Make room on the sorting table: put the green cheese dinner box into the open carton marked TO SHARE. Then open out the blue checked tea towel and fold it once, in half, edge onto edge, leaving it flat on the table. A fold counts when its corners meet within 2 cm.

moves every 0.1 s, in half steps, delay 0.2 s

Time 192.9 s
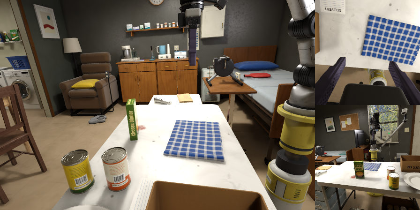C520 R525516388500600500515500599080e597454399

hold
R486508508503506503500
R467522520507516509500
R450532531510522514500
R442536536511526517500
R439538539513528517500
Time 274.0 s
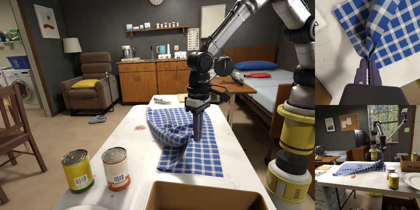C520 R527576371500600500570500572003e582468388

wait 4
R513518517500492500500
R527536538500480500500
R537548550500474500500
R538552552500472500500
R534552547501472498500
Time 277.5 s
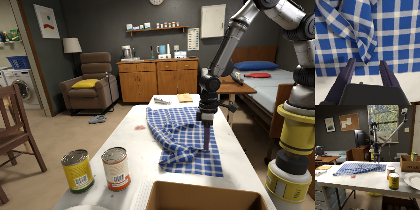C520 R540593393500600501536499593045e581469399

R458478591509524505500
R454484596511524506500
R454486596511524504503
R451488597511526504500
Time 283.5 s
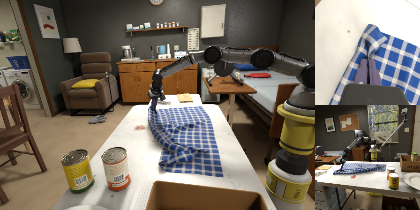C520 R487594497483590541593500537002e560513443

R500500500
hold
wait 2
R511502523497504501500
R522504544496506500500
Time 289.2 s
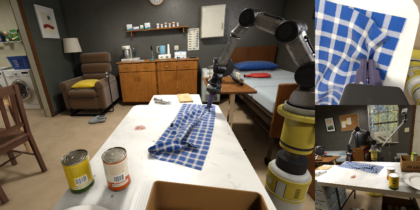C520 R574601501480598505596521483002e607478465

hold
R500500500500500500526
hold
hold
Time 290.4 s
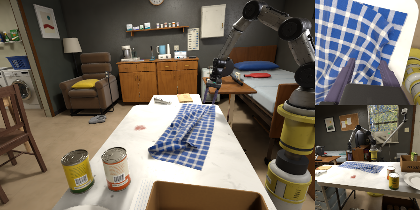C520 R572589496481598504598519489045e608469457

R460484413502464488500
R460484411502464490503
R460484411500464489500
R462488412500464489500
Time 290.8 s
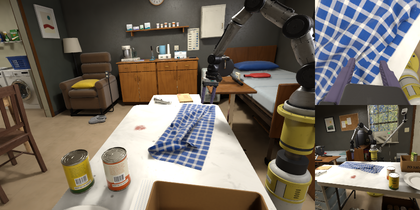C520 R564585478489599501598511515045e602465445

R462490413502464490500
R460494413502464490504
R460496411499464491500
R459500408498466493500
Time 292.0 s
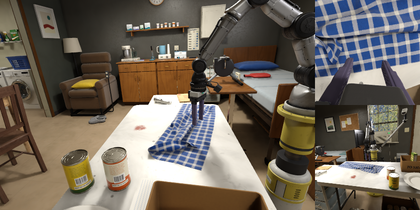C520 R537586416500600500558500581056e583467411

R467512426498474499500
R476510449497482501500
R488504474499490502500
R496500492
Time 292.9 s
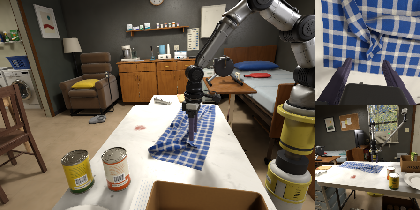C520 R529589399500600500540500592056e577472402

R510546508500524500500
R510546508500522500500
R504540506500514500500
R503534503
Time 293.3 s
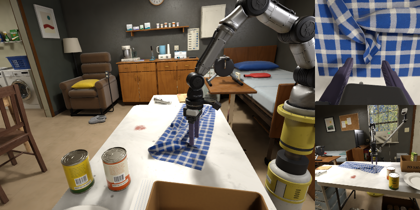C520 R531598400500600500553500585053e574476402

R500526500
R500518500
hold
hold
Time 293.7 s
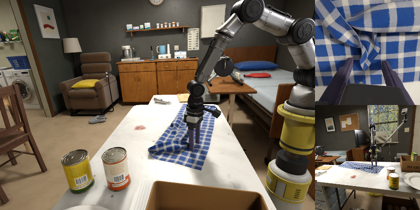C520 R531604401500600500555500583053e571480402

R498500499500500500481
hold
hold
hold
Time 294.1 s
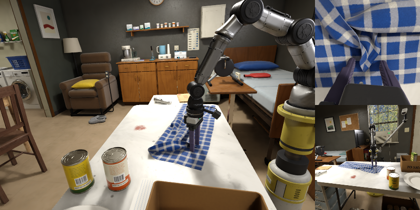C520 R531604401500600500555500583033e571480402

R500498500500500500486
hold
R500500500
hold
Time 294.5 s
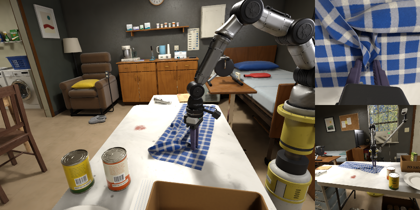C520 R531604401500600500555500583020e571480402

R500500500500500500490
R500498500
R500496500500500500497
hold
R500498500500500500505
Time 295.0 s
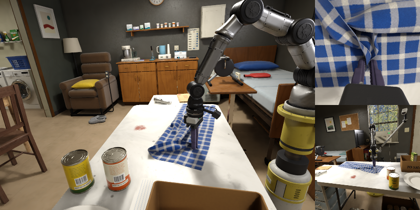C520 R531604401500600500555500583004e571480402

R500498500500500500495
hold
hold
hold
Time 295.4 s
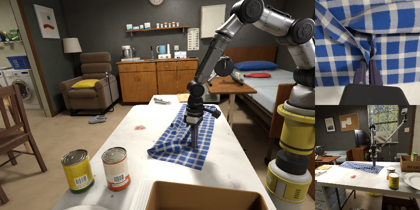C520 R531603401500600500555500583003e571480402

R501498498
R498482493
R495464490
R494456487
R496462488
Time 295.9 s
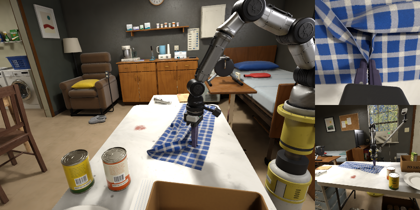C520 R531599399500600500555500583003e573477402

R498478493
hold
hold
hold
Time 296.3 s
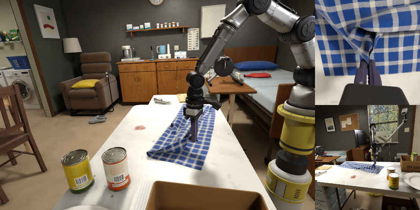C520 R530594398500600500555500583003e575474401

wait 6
R495474492500510500500
R490448481500522500500
R485442471500530500500
R486452463500534500500
R486464457500536500500
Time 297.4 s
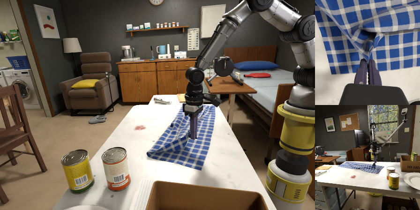C520 R529587395500600500564500577003e579471399

R486476457500536500500
R486486452498536499500
R485492448498536499500
R486496450500532500500
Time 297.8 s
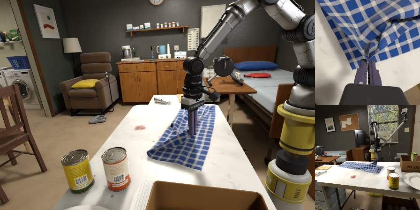C520 R525580386500600501582500557002e580470394

R488496457499528502500
R493498474499516502500
hold
hold
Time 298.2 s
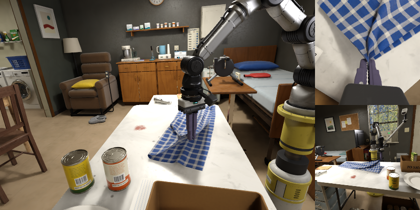C520 R523579376500600500593500538002e579471390

hold
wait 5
R512520491500502500500
R521540482500504500500
R526550475500504500500
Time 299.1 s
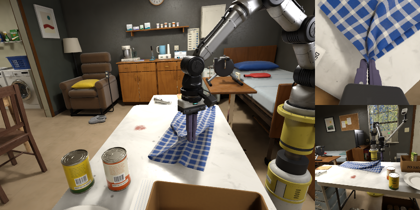C520 R523579375500600500593500537002e578472389

R524550475500504500500
R520548480500504500500
R516542485
R513540488
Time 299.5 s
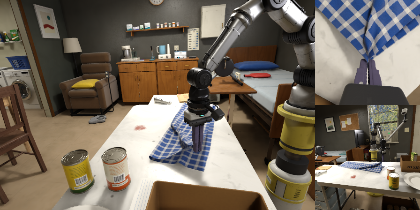C520 R528590370500600500594500534002e577476385

R510538489
R510536491
R507532492
R504520495
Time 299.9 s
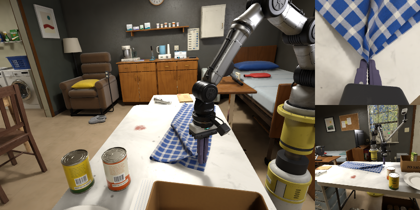C520 R531599368500600500594500534002e574480382

hold
hold
hold
hold
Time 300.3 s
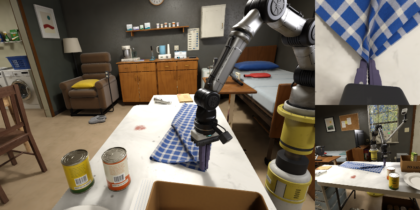C520 R532602367500600500594500534002e574482382

hold
R500502500
R500506500500500500526
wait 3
R500494500500500500510
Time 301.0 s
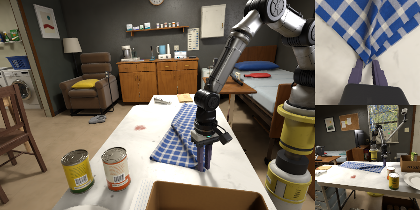C520 R532603367500600500594500534028e573482382

R499472502
R502446507500500500506
R509438527500492500500
R517446551500482500500
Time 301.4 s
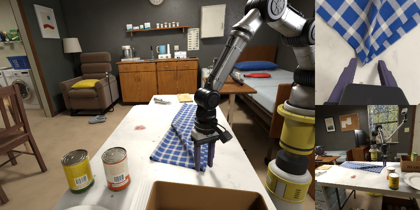C520 R532599367500600500594500534044e576478383

R527464578500472500500
R531480595500466500500
R535486602501464498500
R534486604501464498503e517470557
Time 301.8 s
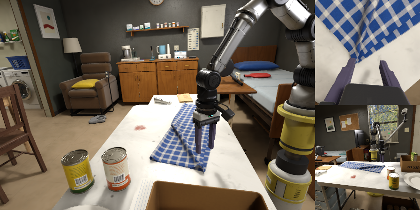C520 R536589380499600500588501548045e582469393

R534488604500462500500
R535490602502462501500
R535488602503464499500
R534490604503464499500
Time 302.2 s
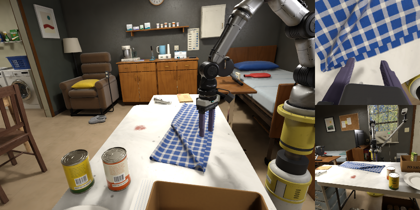C520 R544586403500600499571501570048e587463406

R534494604500462500500
R535496602500462500500
R537496603503464499500
R537498603503464499500
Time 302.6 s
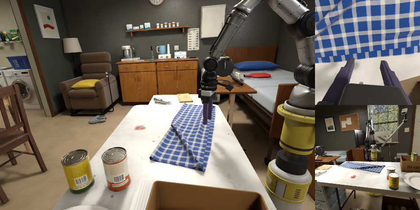C520 R551584426500600499549501587048e592461419

R537502603502466501500
R537504603502468501503
R537506603503468499500
R537508603501468498500
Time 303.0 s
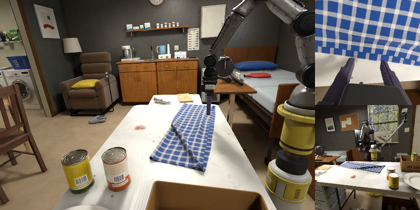C520 R559584448499600499526501597048e597461431

R537510603501470498500
R537512601503470499500
R537512601502470501500
R539512602502470501500
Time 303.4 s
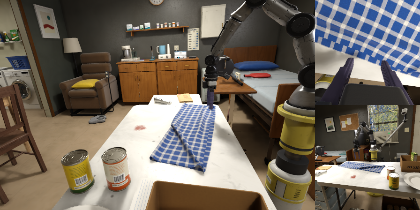C520 R567586471500600499503501600051e600465444

R539514602502470501500
R537514601501468498500
R536514599501470498500
R536512594502472501500
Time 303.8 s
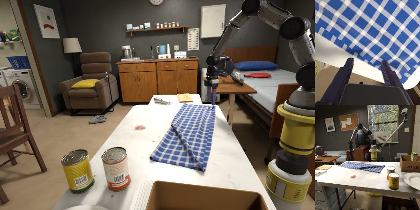C520 R576589493499600499480500598051e604471457

R530510575502478501500
R520506554502484501500
R510504529
R504502508501496498500
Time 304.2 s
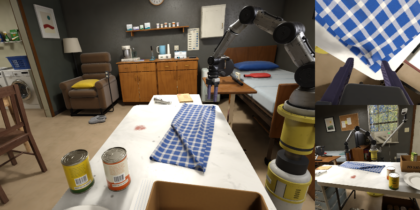C520 R583591511500600500462500593051e608477467

hold
hold
R501514496500512500503
R503528492500524500500
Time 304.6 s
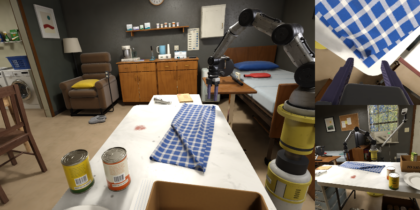C520 R584591513500600500459500591051e608478468

R505534491500528500500
R505534493500526500500
R504534495500516500500
R501534498
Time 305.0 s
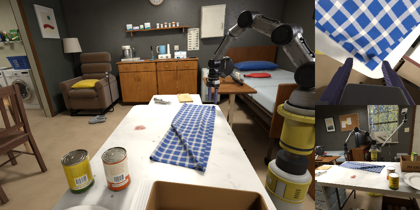C520 R584597512500600500475500597054e607481469

R500526500
R500518500
hold
hold
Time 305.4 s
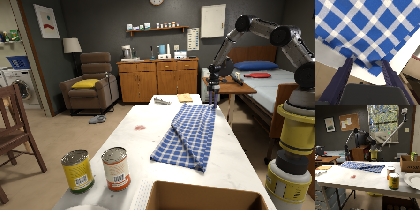C520 R585603512500600500479500598054e606484471

R499500502500502500482
hold
R500500500
hold
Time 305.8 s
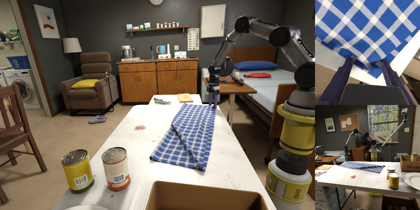C520 R585604512500600500480500598041e606485472

hold
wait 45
R500500500500500500490
R500500500500500500490
R500500500500500500490
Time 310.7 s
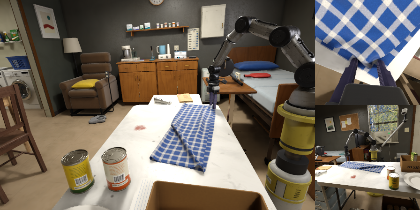C520 R585604512500600500480500598034e606485471

R500500500500500500494
hold
hold
R500500500500500500490
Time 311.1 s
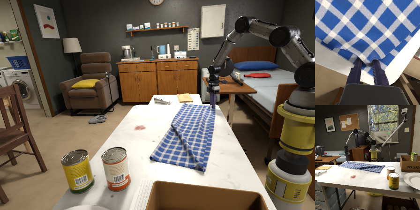C520 R585604512500600500480500598020e606485471

R500498500
R500496500500500500497
R500496500
R500496500500500500505
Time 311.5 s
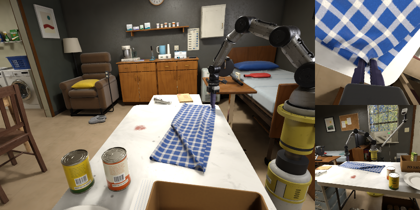C520 R585604512500600500480500598003e606484471

R500498500500500500495
hold
hold
hold
hold
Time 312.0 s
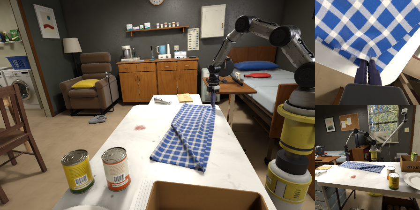C520 R585603512500600500480500598003e606484471

hold
R500496500
R497480501
R495464502
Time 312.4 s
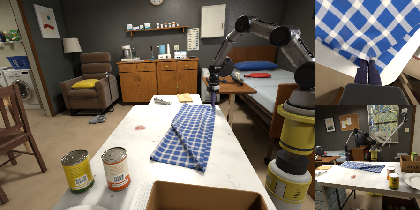C520 R585603512500600500480500598002e606484471

R492458504
R493462502
R495478502
hold
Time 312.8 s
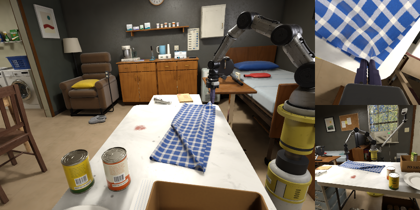C520 R583595512500600500480500598002e607479468

R500500500
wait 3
R513500511500486500500
R527502520500472500500
R530508524500470500500
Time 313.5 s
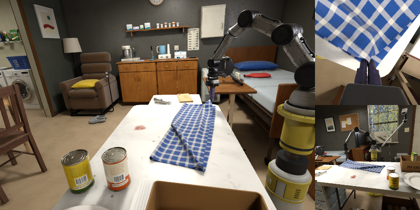C520 R583594512500600500479500598002e608479468

R527514520500474500500
R524522515500482500500
R519528511502488501500
R516530510502492501500
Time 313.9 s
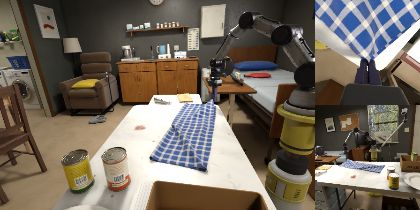C520 R589596517500600500459500591002e611481472

R514526507500492500500
R508516503
hold
hold
